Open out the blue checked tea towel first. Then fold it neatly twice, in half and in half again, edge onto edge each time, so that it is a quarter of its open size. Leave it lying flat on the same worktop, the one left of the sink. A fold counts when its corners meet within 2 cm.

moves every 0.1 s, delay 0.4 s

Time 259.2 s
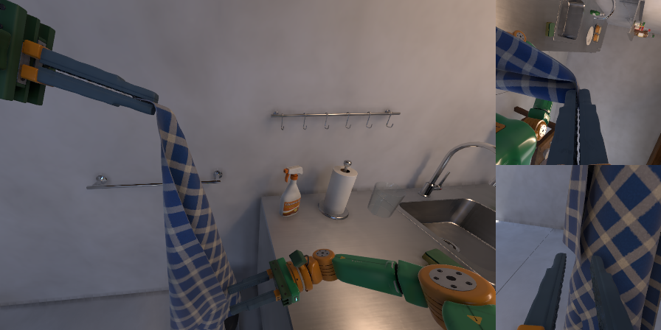C528 R493612291404517477477500597027e578573274 L475509295591538516531411535002e436525256 E495528

R493501496
R496500497
hold
hold
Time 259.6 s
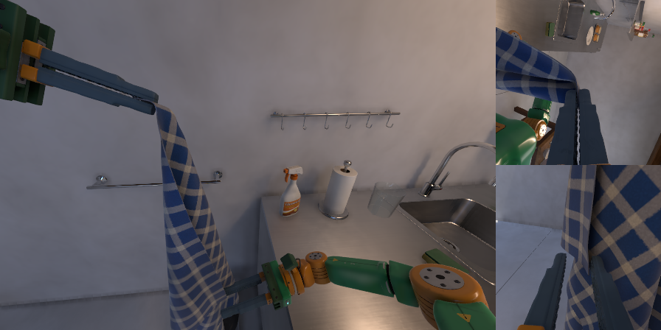C528 R488613289404517477477500597027e576575275 L475509295591538516531411535002e436525256 E495528

R501500499
hold
hold
hold
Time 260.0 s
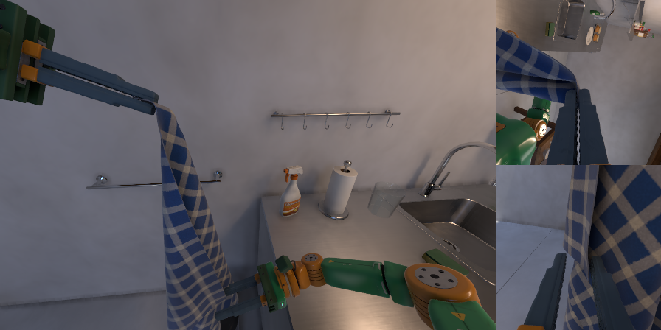C528 R485613289404517477477500597027e575575275 L475509295591538516530411535002e436525256 E495528

R501500499
hold
hold
hold
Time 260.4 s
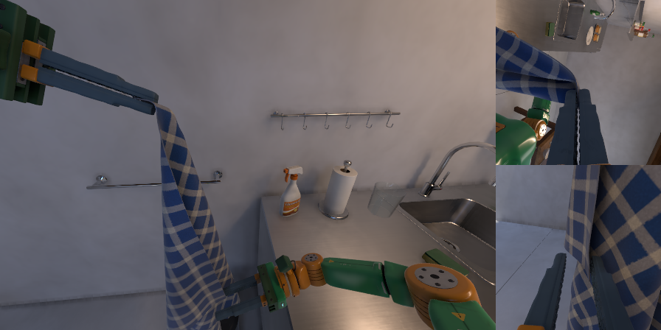C528 R486614289404517477477500597027e575575275 L475509295591538516530411535002e436525256 E495528

hold
R501499498500500500493
hold
R500500499500500500493
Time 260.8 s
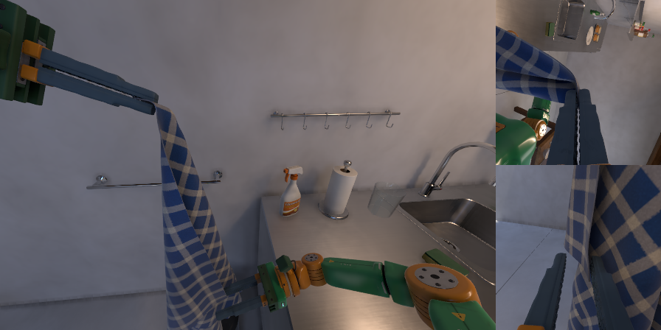C528 R486614289404517477477500597027e575575275 L475509295591538516530411535002e436525256 E495528

R500500499
R500500498500500500495
hold
R501500499500500500497
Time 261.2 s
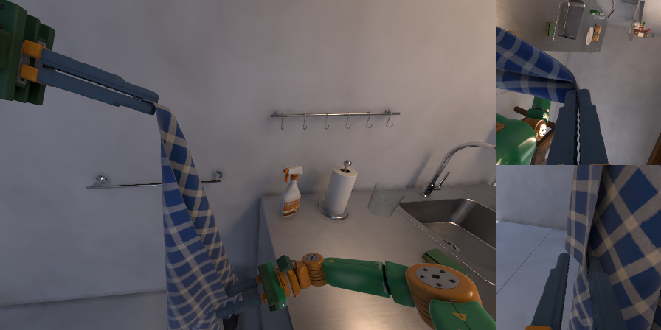C528 R486613289404517477477500597020e576575275 L475509295591538516530411535002e436525256 E495528

hold
hold
hold
hold
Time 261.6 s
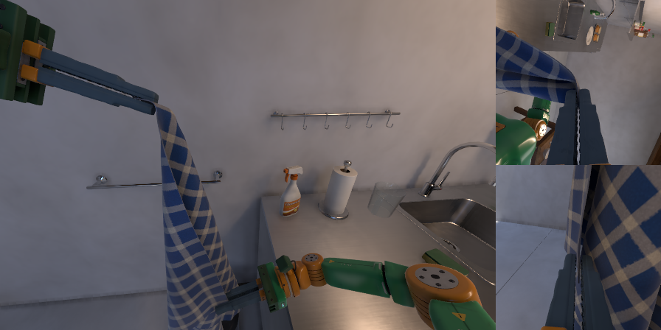C528 R486614289404517477477500597005e575575275 L475509295591538516530411535002e436525256 E495528

R500499498500500500504
hold
hold
hold
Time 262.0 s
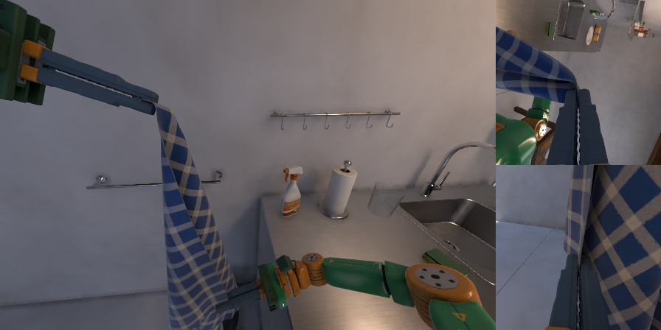C528 R486614289404517477477500597002e575575275 L475509295591538516531411535002e436525256 E495528

hold
hold
hold
hold
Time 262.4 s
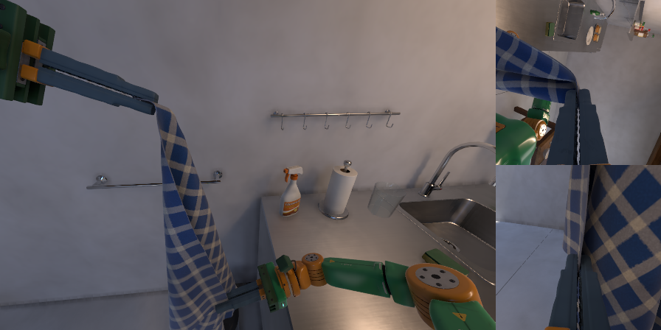C528 R486613289404517477477500597002e576575275 L475509295591538516530411535002e436525256 E495528

E499500
E484507
E455520
E421536
E395549
E385553
R501500499 E396548
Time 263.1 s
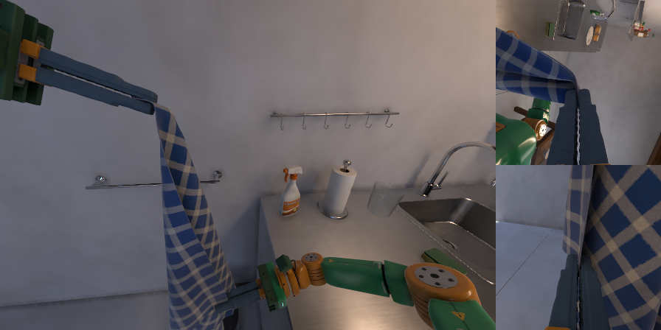C528 R485613289405517476476500597002e575575276 L474509295591538517530411535002e435525255 E494528

E425534
hold
hold
hold
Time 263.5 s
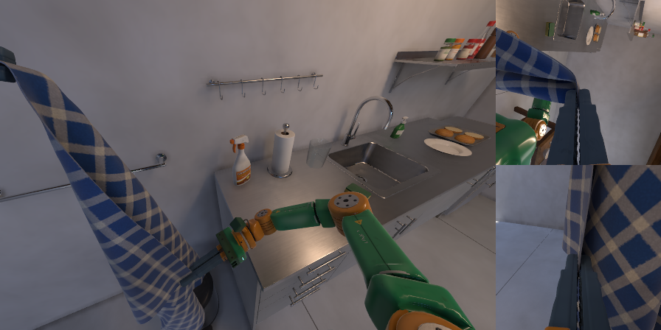C538 R462609279420517443442500581002e550570300 L449504280579538549515411544002e428520229 E473538

hold
hold
hold
hold
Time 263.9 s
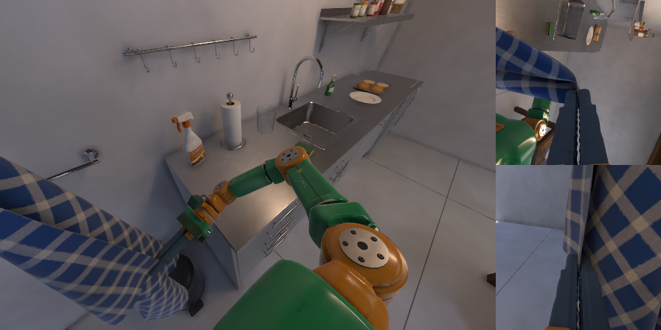C545 R449605268437517424423500564002e529567310 L436501266564538567504411546002e428517211 E458545

R508494508502503500500e509490503 L502498499501500498500
R515489517504505500500 L501495500502499496500
R521484523506506500500 L501492501503498495500
R524483526506507499500 L501491502503498494500
R525481529506508499500 L500491501504498494500
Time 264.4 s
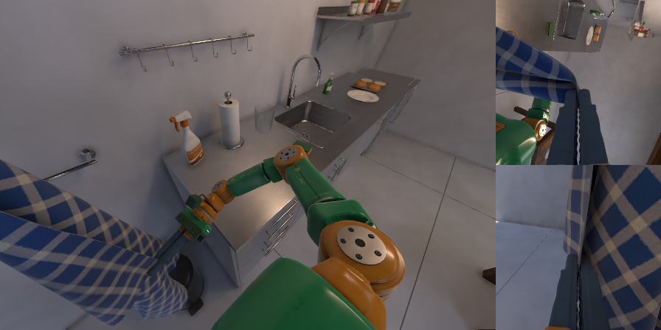C545 R449605268437517424423500564002e528567311 L436501266564538567503411546002e428517211 E458545

R526480530506508499500 L499491502504498493500
R526478530507509499500 L499490501504498493500
R526477530507509500500 L499490500503498493500
R527476529506509501500 L500489499504498493500e493507496
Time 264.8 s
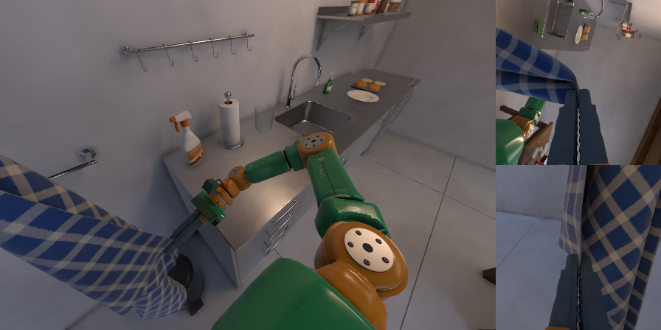C545 R457599278429524433431495572002e541559312 L435497267565530570495410543002e427518211 E458545

R527475528506509502500 L501489500504498493500e493508496
R526472527507509502500 L502489500504498494500e493508498
R526470527507509502500 L503488501504499494500e495507500
R526467527508509503500 L504487502504499493500
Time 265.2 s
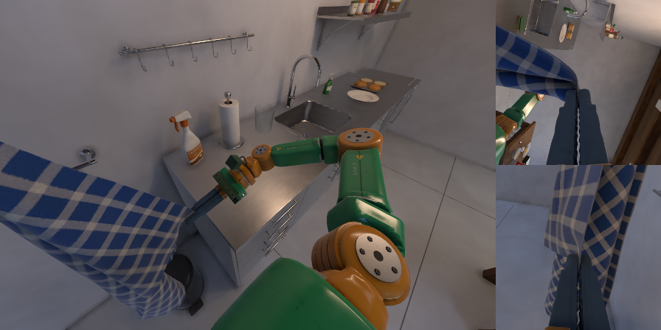C545 R468589291422531446441488580002e557553307 L435493268565520573485409538002e425521210 E458545

R527465527509510503500 L505486503505499493500
R527464527510510503500 L506486503505499493500
R527463526510510503500 L506486504505499493500
R527462526511510502500 L507487504504499493500
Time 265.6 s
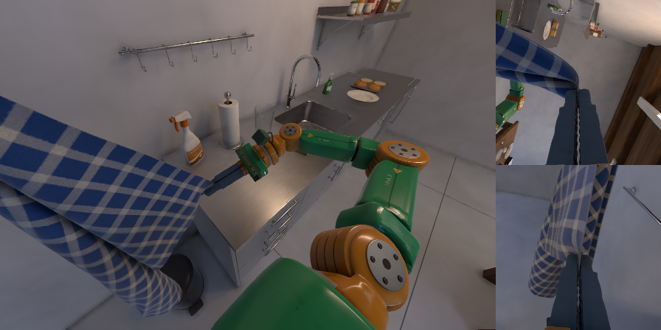C545 R479577303414533460452479585002e570554298 L435489269565511575476409533002e422524209 E458545

R526460526512511502500 L508487505504499494500
R526460526512511502500 L508488505504499494500
R526460525512511501500 L507490505503500494500
R526461523512511501500 L507491505502500495500
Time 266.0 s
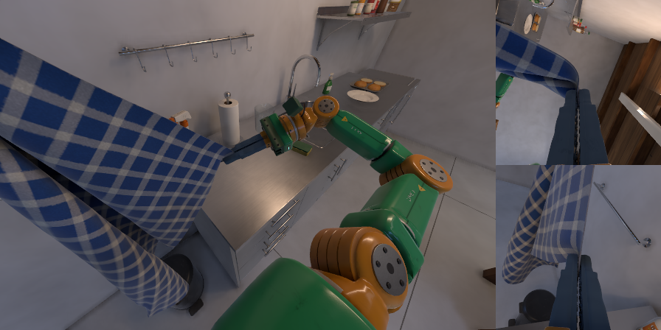C545 R490562315409534478466465587002e576557292 L438483271564500576467410528002e420527210 E458545

R526461522512512501500 L508492504502500495500
R527460521513513502500 L510493504501500496500
R528458519513514502500 L511494503501501496500
R529456517514514503500 L513494503501502496500
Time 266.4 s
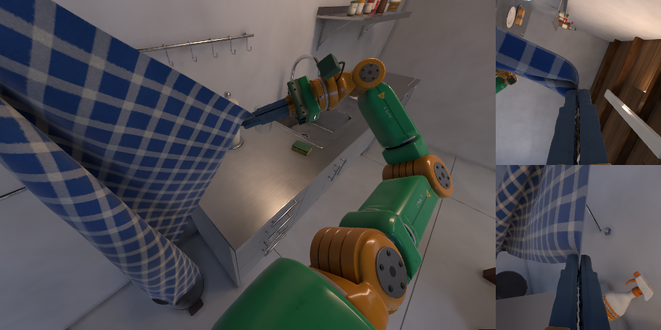C545 R501546326406535498479450584002e576556291 L441478274564492577460412524002e419529211 E458545

R530455515515515503500 L515495503501502496500
R531455514516516503500 L516495502500502496500
R531456512517516502500 L517495502500502496500
R532457511517517502500 L519496502500502496500
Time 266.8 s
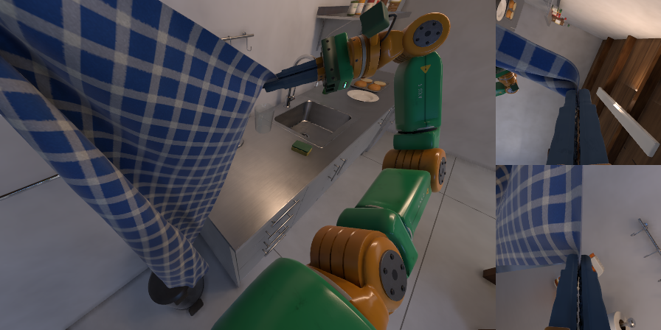C545 R513530335407532520495436577002e574552294 L445475277564487576455414523002e419529213 E458545

R532458510517517501500 L520497501500503496500
R532461509516518500500e497482498 L520497501500503497500
R532464508516518498500e498483496 L521498501499503497500
R532468507514518497500e496485497 L522499501499503498500
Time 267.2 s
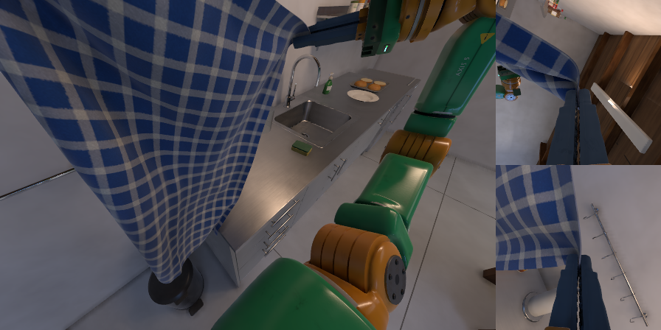C545 R526512341414522545511421560002e571546296 L452473279565483574451416524002e420530215 E458545

R531472507512518496500e493485499 L523499501499503498500
R531474506511519495500 L525500500499503498500e503498503
R532475505511520495500 L528502500498503498500e502498502
R534477503510520494500 L530502498498503498500
